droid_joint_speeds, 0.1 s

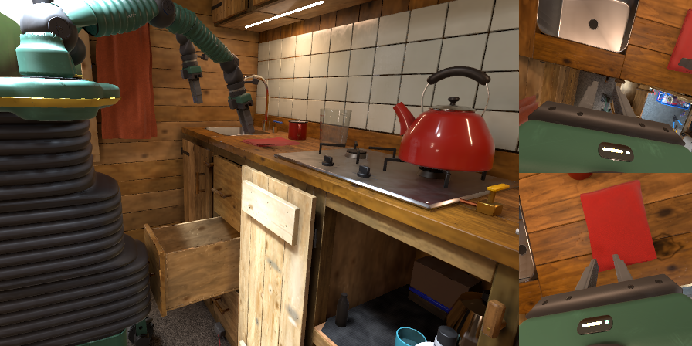R joints -28 64 -5 55 -4 43 24, 676 63 972, 33 2 -94, 9 -100 1, 34. L joints 9 25 -4 105 3 38 -9, 532 300 1074, 21 4 -98, 9 -100 -3, 34. Torso joints 737. Base. Camera 164 -1095 1117, 43 87 -25, 90 -43 4

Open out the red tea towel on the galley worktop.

[0.00, 0.03, 0.02, -0.03, -0.02, 0.00, 0.02, 0.69, 0.00, -0.01, 0.00, 0.01, 0.00, 0.00, 0.00, 0.69, 0.000, 0.000, 0.000, 0.00]
